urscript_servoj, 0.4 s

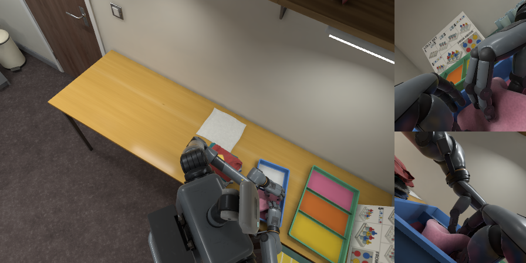R joints 13 50 -60 110 81 10 -42, 479 -26 853, 43 53 -73, 46 57 68, 10, tips 17 33 124, 25 59 125, 6 59 125, -13 52 121. L joints 18 38 -56 103 11 -28 30, 529 6 863, 25 -23 -94, -68 65 -34, 40, tips 17 -19 124, 26 -75 125, 6 -75 124, -15 -75 121. Torso joints 741. Base. Camera -136 -53 2115, 29 42 -86, 91 -40 11
servoj([0.2310, 0.8780, -1.0406, 1.9148, 1.4086, 0.1799, -0.7391]) # right
rq_move(229) # right
set_thumb([0.017, 0.033, 0.124]) # right
set_index([0.025, 0.059, 0.125]) # right
set_middle([0.006, 0.059, 0.125]) # right
set_ring([-0.013, 0.052, 0.121]) # right
servoj([0.3179, 0.6631, -0.9839, 1.8057, 0.1893, -0.4806, 0.5231]) # left
rq_move(148) # left
set_thumb([0.017, -0.019, 0.124]) # left
set_index([0.026, -0.075, 0.125]) # left
set_middle([0.006, -0.075, 0.124]) # left
set_ring([-0.015, -0.075, 0.121]) # left
set_torso([0.741])
set_base([0.000, 0.000, 0.0000])

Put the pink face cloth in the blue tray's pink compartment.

servoj([0.2235, 0.8770, -1.0272, 1.9214, 1.4192, 0.1684, -0.7523]) # right
rq_move(235) # right
set_thumb([0.017, 0.034, 0.123]) # right
set_index([0.025, 0.059, 0.124]) # right
set_middle([0.006, 0.059, 0.124]) # right
set_ring([-0.013, 0.056, 0.121]) # right
servoj([0.3174, 0.6605, -0.9841, 1.8008, 0.1884, -0.4772, 0.5222]) # left
rq_move(147) # left
set_thumb([0.018, -0.019, 0.124]) # left
set_middle([0.006, -0.076, 0.124]) # left
set_ring([-0.016, -0.076, 0.121]) # left
set_base([0.000, 0.000, 0.0001])
